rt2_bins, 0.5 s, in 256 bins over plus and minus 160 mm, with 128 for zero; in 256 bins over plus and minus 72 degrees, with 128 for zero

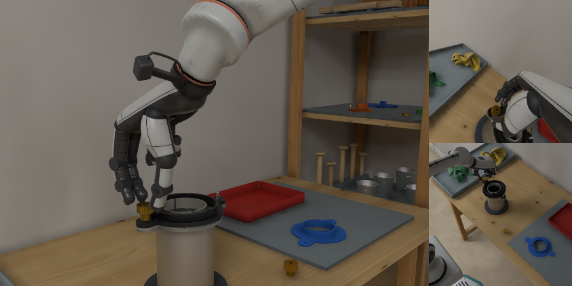R 594 229 198, 3 2 -100, 100 8 3, 34, tips 21 39 176, 34 94 178, 9 94 177, -14 58 94, -31 55 84. Base. Camera 27 574 404, 74 -64 -18, -65 -76 0

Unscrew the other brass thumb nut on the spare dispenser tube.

0 129 129 129 128 127 58 193 128 128 128 128 128 128 128 128 128 128 128 128 128 128 128 128 128 128
